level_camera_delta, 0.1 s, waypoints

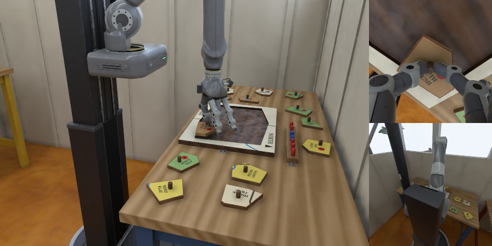R 106 453 1094, 0 100 -2, 51 -2 -86, 7, tips 0 -17 175, 30 108 170, 0 14 178, -30 96 176. Base. Camera 517, 0 39 92, 100 -1 0

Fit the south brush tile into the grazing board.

R501509499500500500493t500510496i500500500m500484493r500500500 B500500500
